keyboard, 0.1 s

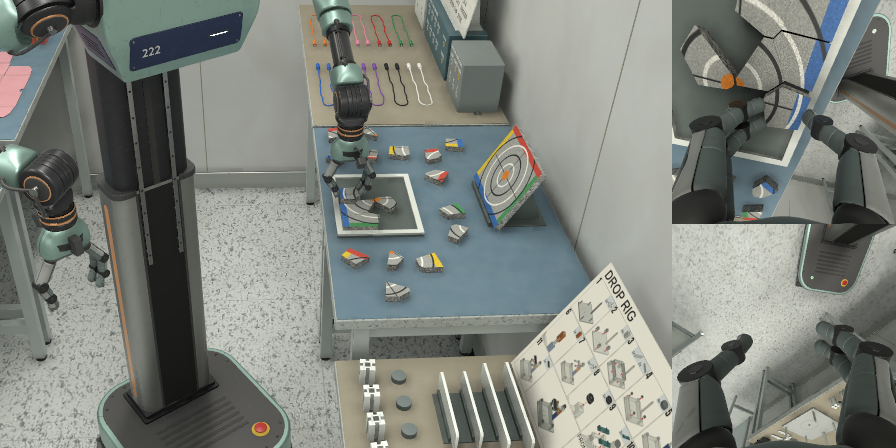R -422 946 1085, 2 100 1, 64 -2 77, 70, tips 0 -44 146, 12 43 147, -12 43 147. L 68 1067 1608, 2 100 1, -95 2 -30, 39, tips 0 28 145, 12 -28 146, -12 -28 146. Base. Camera 1111, 2 59 81, 100 -4 0

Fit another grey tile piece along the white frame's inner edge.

L> f3 s1 x15
